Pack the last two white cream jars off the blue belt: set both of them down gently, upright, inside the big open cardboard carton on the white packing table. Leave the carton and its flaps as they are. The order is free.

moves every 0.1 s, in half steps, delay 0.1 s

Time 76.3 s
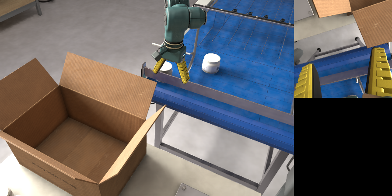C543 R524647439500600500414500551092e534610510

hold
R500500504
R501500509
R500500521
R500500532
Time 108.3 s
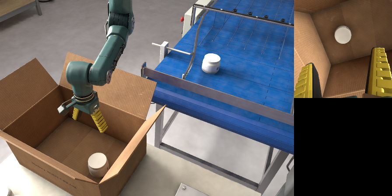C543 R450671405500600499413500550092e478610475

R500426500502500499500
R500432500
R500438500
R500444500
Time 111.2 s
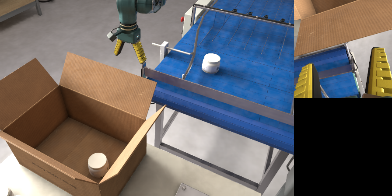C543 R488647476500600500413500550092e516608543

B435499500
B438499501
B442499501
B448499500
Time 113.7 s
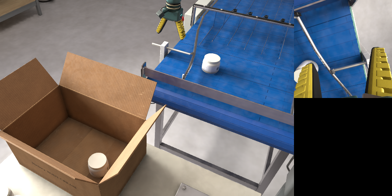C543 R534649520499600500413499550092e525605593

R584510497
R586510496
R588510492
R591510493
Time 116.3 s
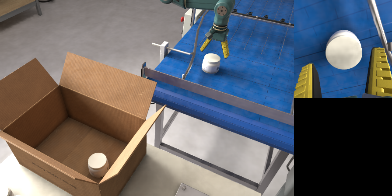C543 R585673517500600500414500550092e529616566

R502528499
R503530501
R500530500
R498530501
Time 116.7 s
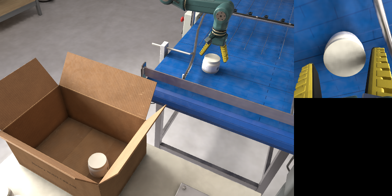C543 R585679517500600500414500550092e529617566

R497526499
R499524498499500498500
R499520498
R500518500
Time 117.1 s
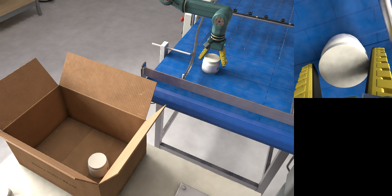C543 R585685517500600500414500550092e530617566

R500516500
R500510500
R501506502
hold
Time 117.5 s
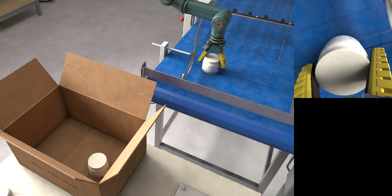C543 R585687517500600500414500550092e530618566

hold
R500502500500500500460
R500502500500500500490
R502502499500500500490
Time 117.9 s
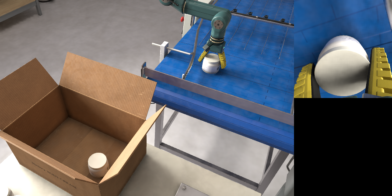C543 R585687517500600500414500550090e530618566

R503502501500500500490
R503500501500500500490
R500500500500500500490
R500500500499500498490
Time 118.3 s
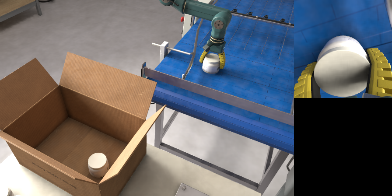C543 R585688517500600500414500550081e530618566

hold
hold
R500500500500500500500
hold
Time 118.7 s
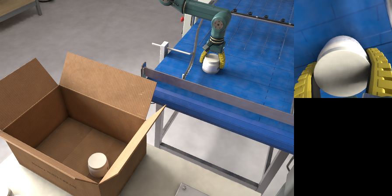C543 R585688517500600500414500550080e530618566

hold
R500498500
R500492500
R500486500
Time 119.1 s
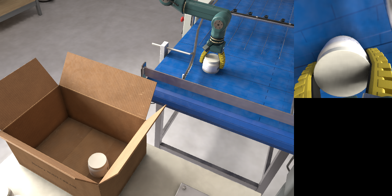C543 R585687517500600500414500550080e529618566

R502480499
R500474500
R500466500
R500462500
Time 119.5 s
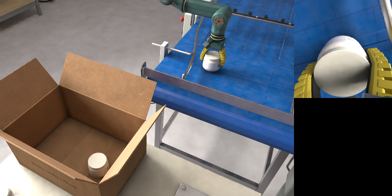C543 R585682517500600500414501550080e529617566

R502460499
R500454500
R500448500
R498446501
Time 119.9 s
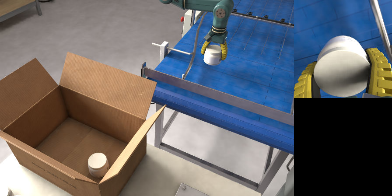C543 R585672517501600500414501550080e528615567

R496444500
R490442499
R478444499
R464450498
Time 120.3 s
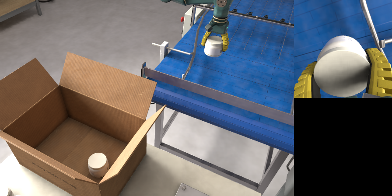C543 R582660517501600500414501550080e527613567

R451456496
R441466495
R436476493
R430482492
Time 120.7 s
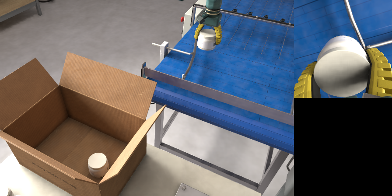C543 R570652516501600500414501550080e523611572

R429484490
R430484492
R431484494
R434486495
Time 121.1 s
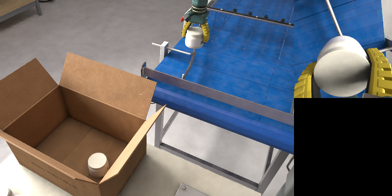C543 R555649514501600500414501550080e522609580

R437488495
R440486493
R441484490
R443484489
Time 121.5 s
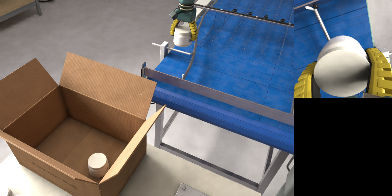C543 R541646513501600500414501550080e527608584

R442484492
R448488494
R453490495
R454490497
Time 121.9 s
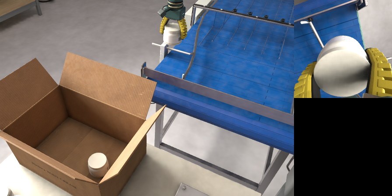C543 R530643512501600500414501550080e532608583

R456490496
R460492495
R467492499
R474494499
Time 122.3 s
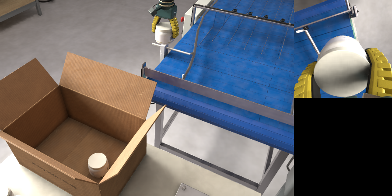C543 R521642511501600500414501550080e536608581

R480494498
R487496498
R491498501
hold
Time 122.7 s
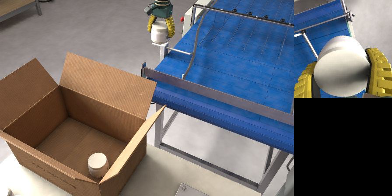C543 R518641511500600500414500550080e537608580

hold
hold
B501501500
B504501500
B511500500
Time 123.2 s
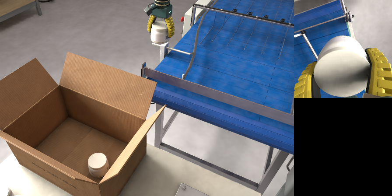C543 R518641511500600500414500550080e537608579

B519500500
B527500501
B534500501
B541501501
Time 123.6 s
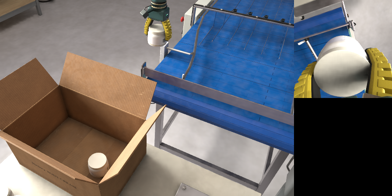C543 R512641501500600500414500550080e531608569

B547501500
B552501500
B557501501
B562501502
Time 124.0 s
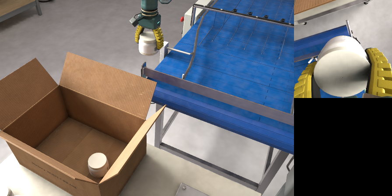C543 R502641481500600500413500550080e521608550

B565501501
B568501501
B570501501
B571501501
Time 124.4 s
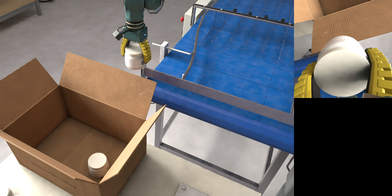C543 R488641455500600500413500550080e506608524

B571501501
B570501501
B568500501
R500498500 B566500501
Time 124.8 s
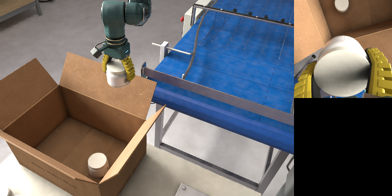C543 R473641428500600500413500550080e491608496

B563501501
B559501501
B553500501
B548500501
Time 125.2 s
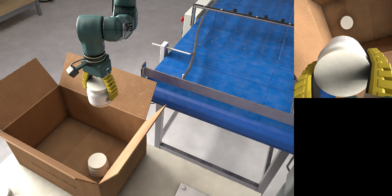C543 R460641405500600500413500549080e479608473

B542500501
B535500501
B528501500
B521500500
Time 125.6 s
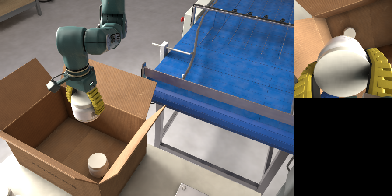C543 R453641391500600500413500549080e471608459

B514499500
hold
hold
hold
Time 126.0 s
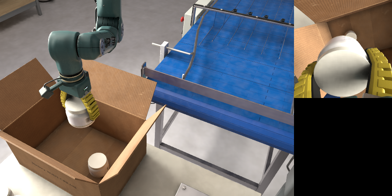C543 R451641388500600500413500549080e469608456

hold
hold
R499500503
R496504505
R492510510
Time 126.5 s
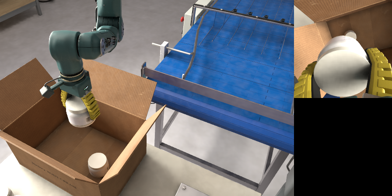C543 R451642389500600500413500549080e470608457

R488514512
R486518515
R484524516
R480528521
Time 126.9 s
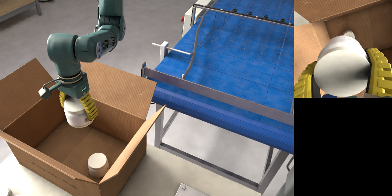C543 R448646392501600500413501549080e471608460

R476532526
R472534531
R469536534
R467540538
